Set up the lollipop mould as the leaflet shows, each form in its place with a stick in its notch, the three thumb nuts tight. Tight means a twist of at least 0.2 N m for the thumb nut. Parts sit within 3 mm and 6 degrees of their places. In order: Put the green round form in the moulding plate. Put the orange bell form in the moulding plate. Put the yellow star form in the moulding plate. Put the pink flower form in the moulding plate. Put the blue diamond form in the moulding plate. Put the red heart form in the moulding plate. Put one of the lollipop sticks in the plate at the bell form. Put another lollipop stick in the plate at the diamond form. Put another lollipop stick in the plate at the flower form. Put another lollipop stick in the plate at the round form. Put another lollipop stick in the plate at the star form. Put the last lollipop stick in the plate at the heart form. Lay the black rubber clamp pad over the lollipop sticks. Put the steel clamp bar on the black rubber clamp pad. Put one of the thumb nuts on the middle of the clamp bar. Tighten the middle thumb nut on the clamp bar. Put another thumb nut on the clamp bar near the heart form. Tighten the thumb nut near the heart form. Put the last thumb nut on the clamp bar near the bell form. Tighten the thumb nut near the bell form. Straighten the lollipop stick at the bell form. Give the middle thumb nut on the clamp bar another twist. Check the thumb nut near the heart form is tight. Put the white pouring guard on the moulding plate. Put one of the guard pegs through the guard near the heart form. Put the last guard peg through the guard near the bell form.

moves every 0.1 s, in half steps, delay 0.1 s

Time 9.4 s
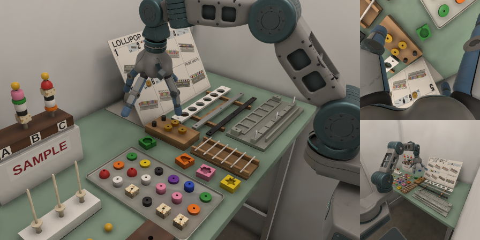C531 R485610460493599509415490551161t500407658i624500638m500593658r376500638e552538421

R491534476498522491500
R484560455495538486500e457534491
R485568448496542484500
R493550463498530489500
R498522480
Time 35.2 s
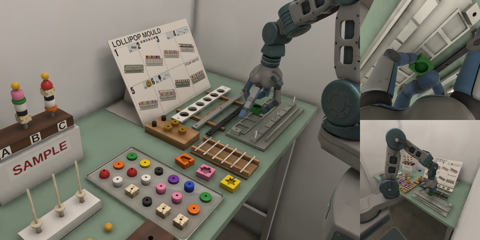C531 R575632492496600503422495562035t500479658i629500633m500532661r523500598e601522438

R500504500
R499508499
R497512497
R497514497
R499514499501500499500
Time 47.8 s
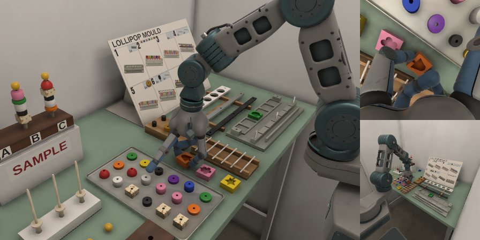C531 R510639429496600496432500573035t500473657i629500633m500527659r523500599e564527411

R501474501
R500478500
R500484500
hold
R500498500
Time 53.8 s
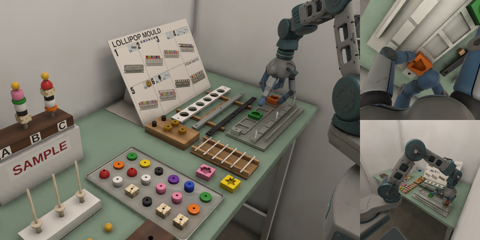C531 R597637522496600497421499562035t500473657i629500633m500527659r523500599e611533464

R500504500
hold
R500504500
hold
hold
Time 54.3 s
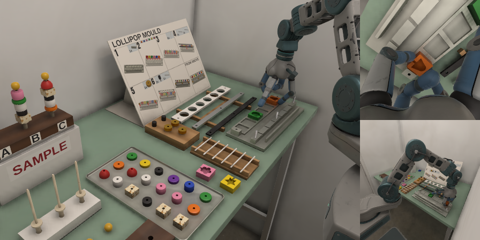C531 R597638522496600497421499562035t500474657i629500633m500527659r523500599e611533464

hold
Rt500491499m500505499
Rt500493497
Rt500493497m500505499
Rt500492500m500507500
Rt500495502m500505501
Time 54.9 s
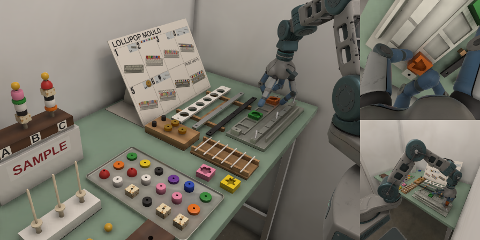C531 R597638522496600497421499562049t500465655i629500633m500533658r523500599e611533464

Rt500498502m500504500
Rt500501502
Rt500501501m500501499
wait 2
R497498500
R496498501
R496500504
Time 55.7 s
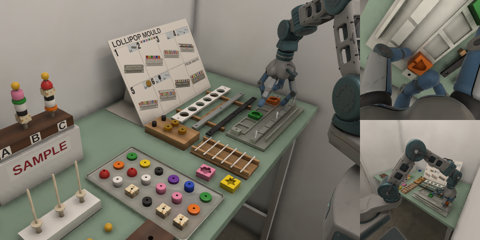C531 R597638522496600497421499562055t500463658i629500633m500537658r523500599e611533464

R496500504
R496500504
R496500504
R497500503
R499498501
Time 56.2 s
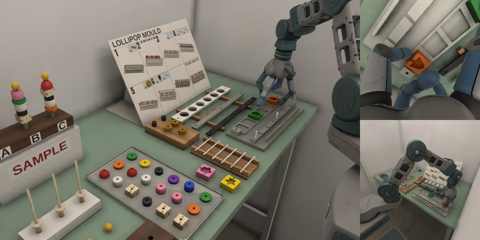C531 R596638523496600497421499562055t500463658i629500633m500537658r523500599e610534465

hold
hold
R500500500
hold
hold
R499500501
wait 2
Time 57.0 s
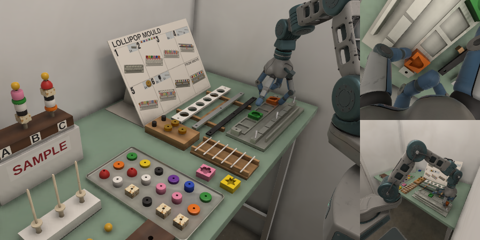C531 R596637523496600497421499562055t500463658i629500633m500537658r523500599e610534465

R499500501
hold
hold
hold
R501488499
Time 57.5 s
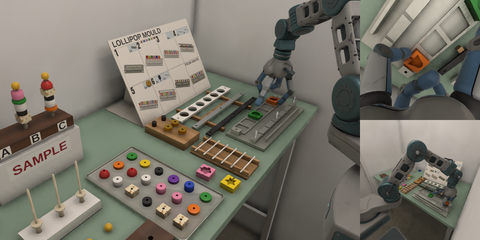C531 R595637523496600497421499562055t500463658i629500633m500537658r523500599e610534465

R503476497t500501500
R503460494
R501450489497498500500
R490454468499492499500
R478466447500488500500t500499500
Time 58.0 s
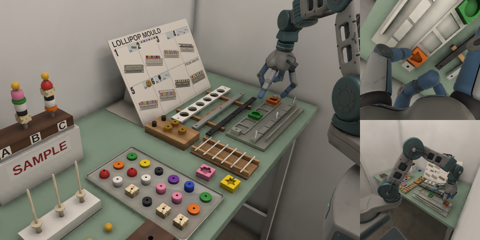C531 R595627520497600496420499560054t500464658i629500633m500537658r523500599e611530459

R465482426500482500500
R459494416500478500500
R455500412500478500500
R455500409500478500500
R456500410500476500500
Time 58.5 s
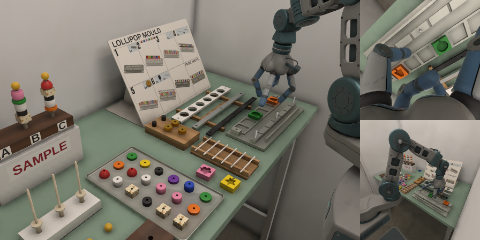C531 R586625500497600497411499546055t500463658i629500633m500537658r523500599e608523445

R456500410499476499500
R455500409499476499500
R456500407500478500500
R456500407500478500500
R455500409500478500500
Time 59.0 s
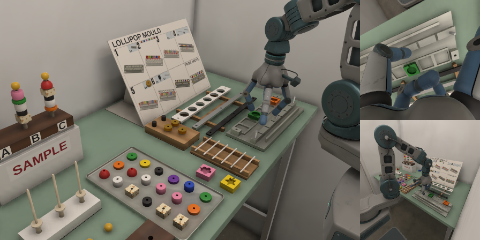C531 R573625473498600498403499523055t500463658i629500633m500537658r523500599e605519424

R453500410499476499500
R455500412499476499500
R457500412500478500500
R456500410500478500500
R456500410500476500500
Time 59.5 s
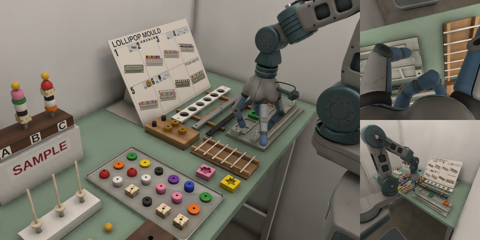C531 R561625449499600499400499502055t500463658i629500633m500537658r523500599e606519410

R455500412500476500500
R456500410500478500500
R455500409500478500500
R456500410500476500500
R456500413500478500500
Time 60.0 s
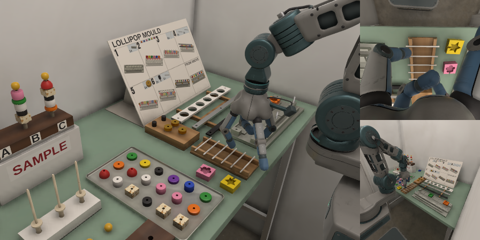C531 R549625425500600500402500481055t500463658i629500633m500537658r523500599e604519402

R460500420500480500500
R464502430500482500500
R474508445500484500500
R483516461500488500500
R490524480
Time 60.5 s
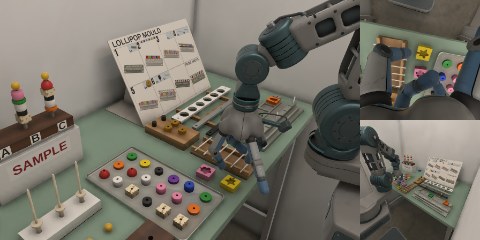C531 R541627408500600501406500466055t500463658i629500633m500537658r523500599e599519399

R496530493
R499526499e481500515
R501518501
Re498500515
R500502500
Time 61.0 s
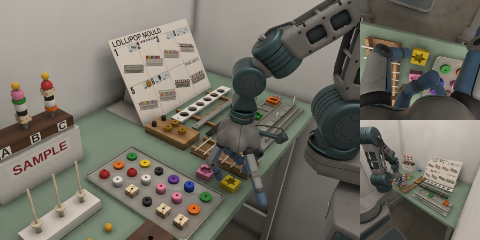C531 R540633407500600500406501465055t500463658i629500633m500537658r523500599e593519400

hold
hold
R500506500
R501512501e491500511
R501518501e486502521
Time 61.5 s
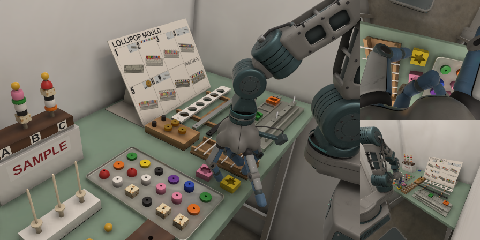C531 R540634407500600500406500465055t500463658i629500633m500537658r523500599e592519402

R501522501
R503522500e482502516
R501520499
R500516503
R500514500
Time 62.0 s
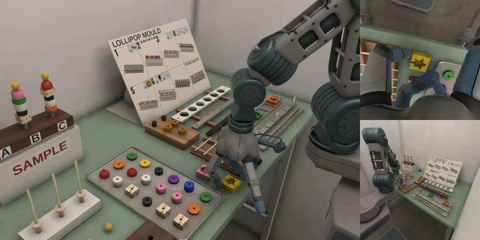C531 R540640407500600500406500465055t500463658i629500633m500537658r523500599e587519405

R500512500
R501508501
R500504500
hold
R500500500
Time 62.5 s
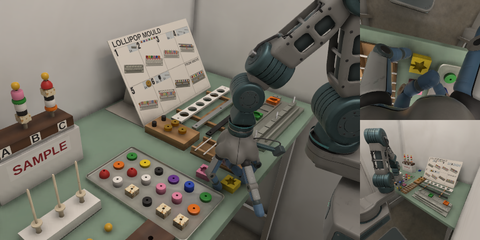C531 R540642407500600500406500465055t500463658i629500633m500537658r523500599e585520405

hold
Rt500507500m500493500
Rm500495501
Rm500495501
Rm500494500
Rm500493500
hold
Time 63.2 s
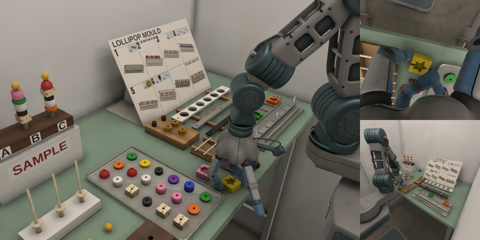C531 R540642407500600500406500465043t500469658i629500633m500531659r523500599e585520405

Rt500502499m500493500
Rt500503499m500492499
Rt500505498
hold
hold
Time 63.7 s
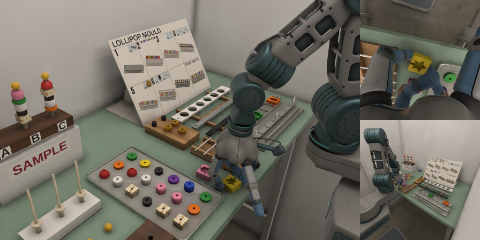C531 R540641407500600500406500465041t500469658i629500633m500529660r523500599e585520405

R501498501
R501492501e509500510
R500486500t500501500
R500480500
R499476499e522498510
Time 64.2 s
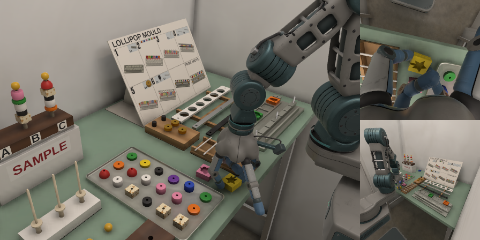C531 R541640407500600500406500465041t500469657i629500633m500529661r523500599e587519407

R501474499t500503500
R501478501t500505499m500493498
R500484500t500507498
Re507500510
hold
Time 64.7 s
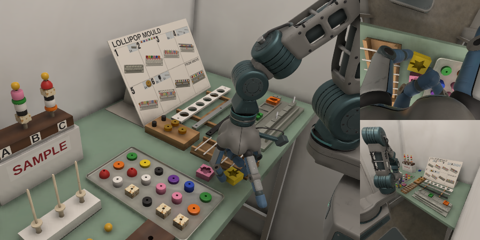C531 R540634407500600500406500465041t500469658i629500633m500528661r523500599e593519409

hold
R499498499
hold
R501498501
R503492506500504500500
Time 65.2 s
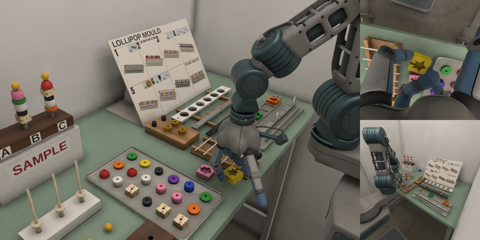C531 R540634407500600500406500465040t500469658i629500633m500529661r523500599e593519409

R502484511500508500500
R506472522499514501500e530498516
R509464530500522503500e541500525
R513464545501528501500
R516470553501532501500
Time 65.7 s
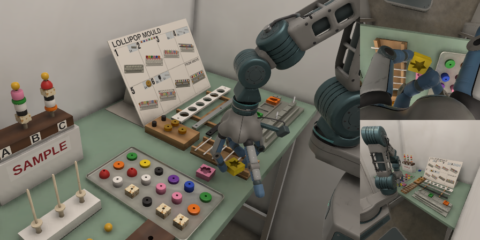C531 R542628411499600500403499475040t500469658i629500633m500529661r523500599e599519412

R518484562501536501500
R521494565503536503500
R524498568503536503500
R524500568500536503500
R522500566500536503500e516500518
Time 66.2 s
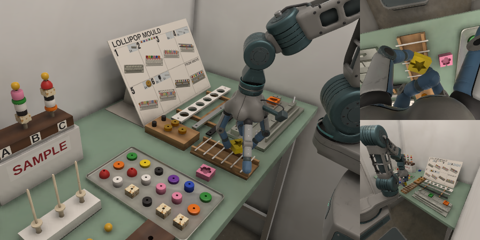C531 R547624429497600502401497511040t500469658i629500633m500529661r523500599e609519416

R521500565503536503500
R523500563503536503500
R522498566503536503500
R522498566503536503500
R524498565501536501500
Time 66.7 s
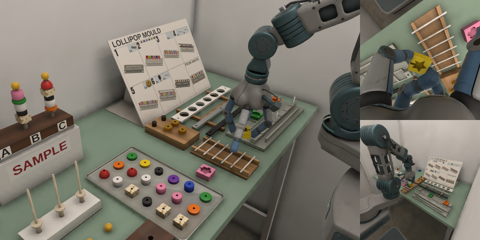C531 R553624445495600504409494540040t500469658i629500633m500529661r523500599e611519419

R524500565501536501500
R521498565503536503500
R521498565503536503500
R521498562503534503500
R518500559503532503500
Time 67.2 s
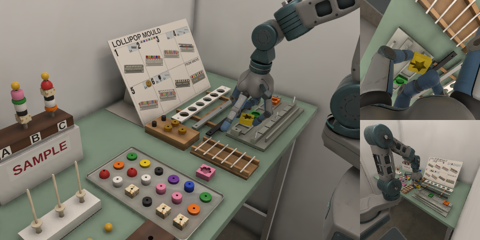C531 R559623463495600507427492568040t500470658i629500633m500529661r523500599e611519423

R517500555501530501500
R518502549501526501500
R515506543501520501500
R513516535501512501500
R510524529501508501500
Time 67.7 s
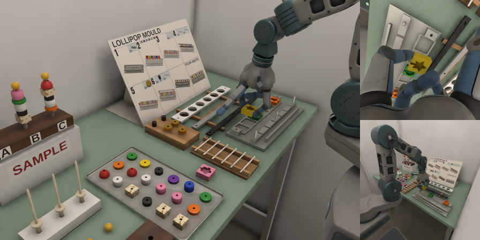C531 R563624477495599509447490584040t500470658i629500633m500529661r523500599e609519429

R510528520
R509524516
R508518512
R504514507
hold
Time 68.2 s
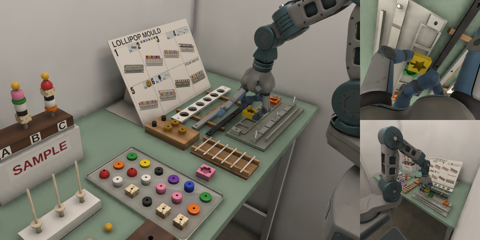C531 R566630483495599509450489586040t500470658i629500633m500529661r523500599e606521434

R500502500
hold
hold
R500504500
R500510500
R500514500501500499500
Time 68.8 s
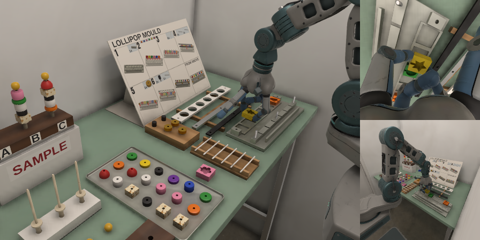C531 R566632483495599510450489586040t500470658i629500633m500529661r523500599e605521435

R499514499
R500512497
R501510499
R500508500501498499500
R497506500
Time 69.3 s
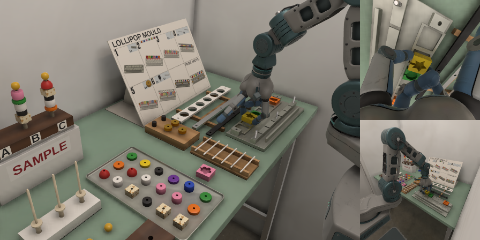C531 R566635483496599510450489586040t500470658i629500633m500529661r523500599e604521436

hold
hold
hold
R501502499
R501504499497502500500
hold
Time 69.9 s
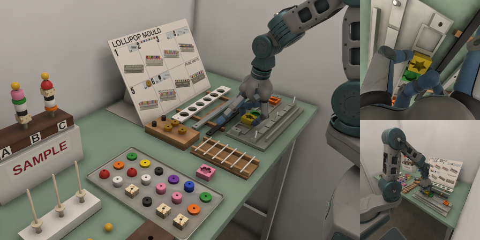C531 R566636483496599511449489586040t500470658i629500633m500529661r523500599e603522437

R500502500
hold
R500502497t500499500
hold
R502502496
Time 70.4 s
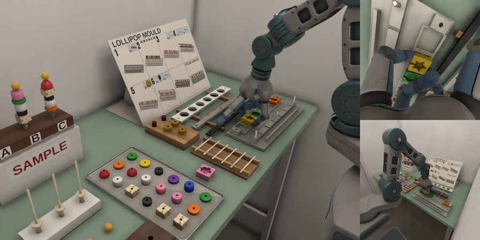C531 R566637483497599510450490586041t500469658i629500633m500528661r523500599e603522437

Rt500501499
Rt500503498
R500502500t500505498
R500504500
hold
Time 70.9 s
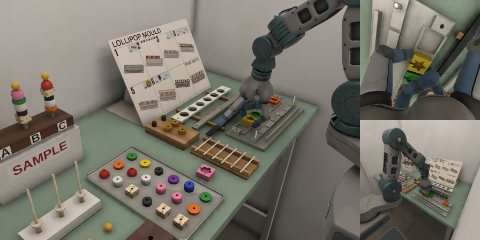C531 R566637482497599510450490586039t500469657i629500633m500527660r523500599e603522437

hold
Rt500491500m500506500
Rt500489499m500505499
Rt500489499m500505499
Rt500496500m500505499
Rt500501501m500505499
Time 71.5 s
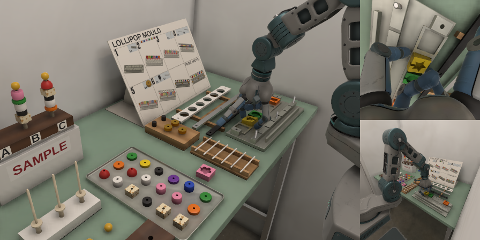C531 R566637482497599510450490586055t500458656i629500633m500532660r523500599e603522437

Rt500503501m500505499
Rm500505499
hold
Rm500502499
hold
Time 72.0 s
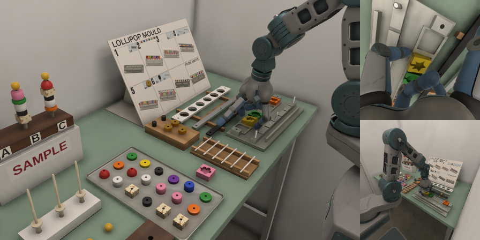C531 R566637482497599510450490586059t500461657i629500633m500538658r523500599e603522437

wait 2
R500500503
R501500507
R502500511
R502500511
R500500508
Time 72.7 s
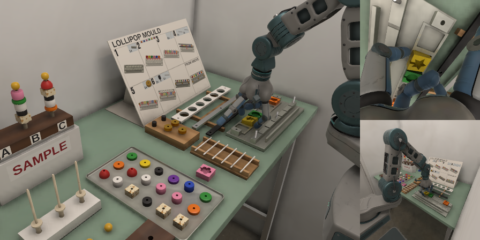C531 R566638484497599510450490586059t500461657i629500633m500539658r523500599e603522438

R498500507
R498500504
R499500501
R499500501t500501501
R497500503
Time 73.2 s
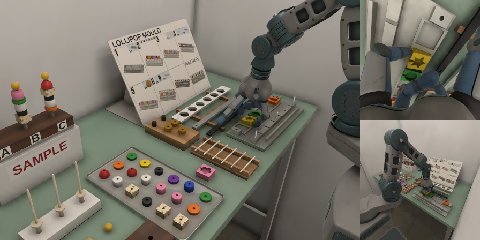C531 R566638485497599510450490586059t500461657i629500633m500539658r523500599e602523439

Rt500502501
hold
Rt500503499
hold
Rt500503498
Rt500502498
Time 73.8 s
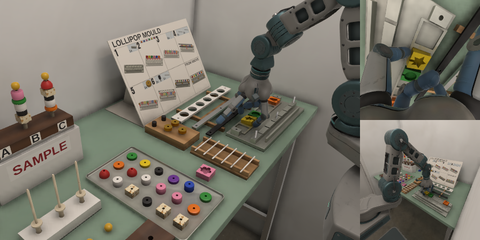C531 R566637485497600509450490586058t500462658i629500633m500539658r523500599e602523439

R499500501t500501498
R500490500t500499499
R501476499t500498501
R503460494t500498502
R499450487500498500500
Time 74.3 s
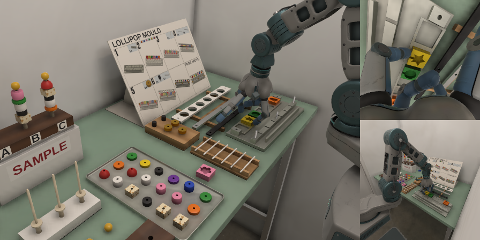C531 R566634485496599510450490586059t500461656i629500633m500539658r523500599e604521437

R483456467499494499500t500500501
R469468445497490500500t500501500
R455484427496486498500
R449496417496484498500
R445502412494482500500
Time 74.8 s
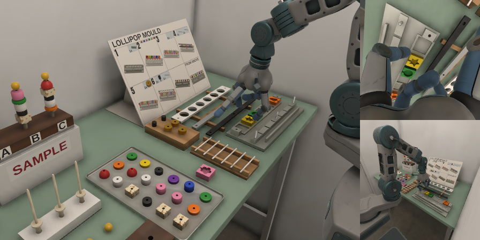C531 R560625474496600508444491582059t500461658i629500633m500539658r523500599e606520428

R446502414494482500500
R447500415494482500500
R447500415493484498500
R449500420493484498500
R451500426496484498500
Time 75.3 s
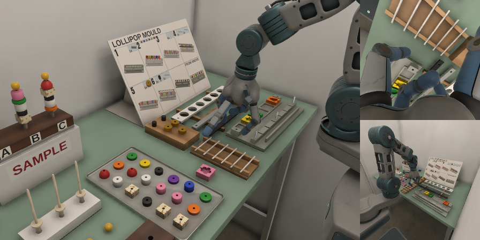C531 R544626449496600502430496572059t500461658i629500633m500539658r523500599e599519420

R454502428497484500500
R455502430496486501500
R458500436494488500500e473502492
R462500440494488500500
R466502445497488500500
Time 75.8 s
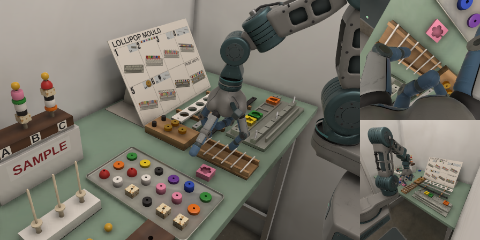C531 R533626432497600499422498563059t500461658i629500633m500539658r523500599e593520417

R468504448497488500500
R472510458497490500500
R480518469497494500500
R487526480499496501500
R492530488
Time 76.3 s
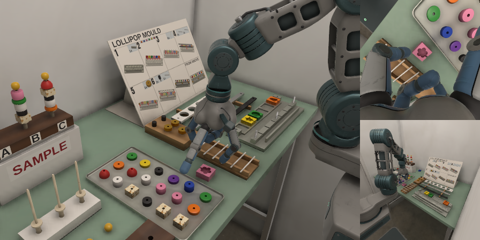C531 R526628419498600496417500556059t500461658i629500633m500539658r523500599e585521414

R496532496499498501500
R499534499
R500532500
R501528499
R501522499
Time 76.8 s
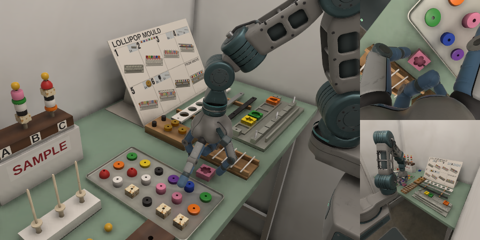C531 R525638417497600495416500554059t500461658i629500633m500539658r523500599e578523414

R500518500
R500514500
R500510500
hold
hold
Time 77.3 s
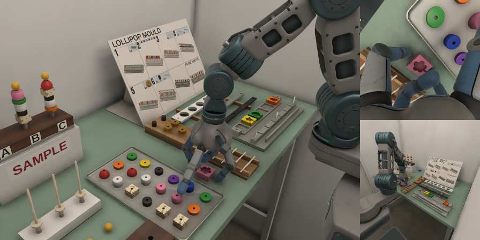C531 R525642417497600495416500554059t500461658i629500633m500539658r523500599e575524414

hold
Rt500511500m500495501
hold
Rm500495501
Rm500494501
Rm500493500
